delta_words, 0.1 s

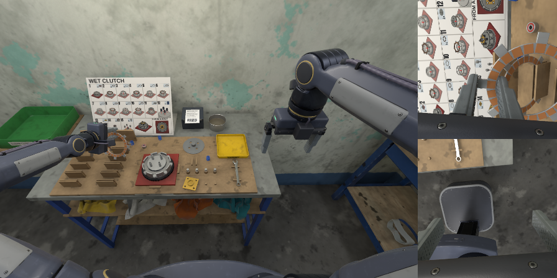R 212 386 340, 0 100 0, 100 0 1, 110. L -396 544 562, 13 54 83, -11 84 -53, 23. Base. Camera 723, 0 72 70, 100 0 0

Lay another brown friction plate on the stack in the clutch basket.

R right 0 tipaway 0 L right 26 down 13 away 3 tipnear 14 cw 1 tipleft 1 close 10 B500500500
